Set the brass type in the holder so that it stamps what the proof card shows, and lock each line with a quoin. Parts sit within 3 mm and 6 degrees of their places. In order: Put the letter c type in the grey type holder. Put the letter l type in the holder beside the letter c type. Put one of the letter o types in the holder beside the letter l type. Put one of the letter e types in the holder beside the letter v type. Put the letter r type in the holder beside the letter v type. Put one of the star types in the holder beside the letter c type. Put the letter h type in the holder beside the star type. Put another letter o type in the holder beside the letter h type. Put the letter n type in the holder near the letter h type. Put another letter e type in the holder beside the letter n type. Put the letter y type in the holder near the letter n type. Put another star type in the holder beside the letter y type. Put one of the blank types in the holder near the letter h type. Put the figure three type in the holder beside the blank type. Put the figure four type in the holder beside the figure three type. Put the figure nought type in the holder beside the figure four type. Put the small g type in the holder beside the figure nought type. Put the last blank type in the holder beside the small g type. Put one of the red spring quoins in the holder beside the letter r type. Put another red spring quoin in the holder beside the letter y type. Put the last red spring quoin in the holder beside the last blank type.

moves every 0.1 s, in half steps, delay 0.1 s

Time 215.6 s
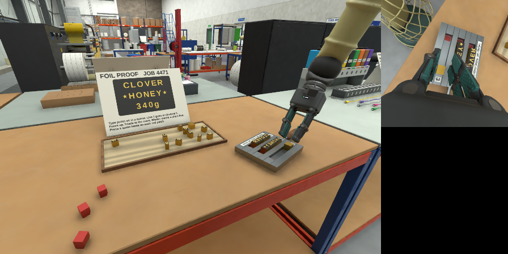C525 R580566381457584466437499578028e621405363

hold
hold
R493494500500492500500
R484488502502486499500
R478488504502482499500
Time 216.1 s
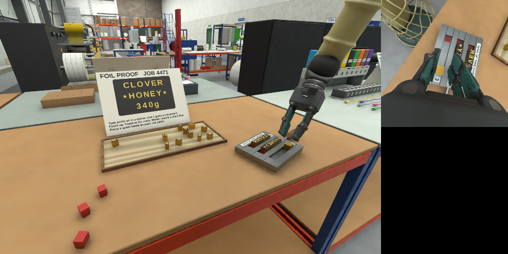C525 R579565381459584465434499575028e619404363

R477490502500480500500
R475490503500478500500
R474490504500476500500
R472492506500474500500
R469492505500472500500
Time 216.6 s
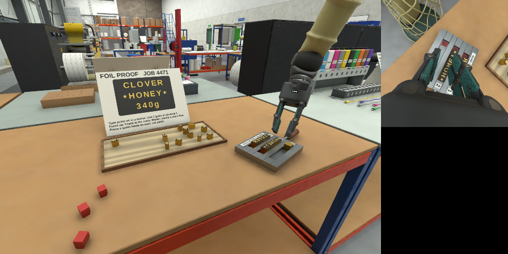C525 R571562382468584456419499558028e607402365

R469492505500472500500
R469492505500472500500
R466494505500470500500
R463492507500468500500
R465494506500468500500
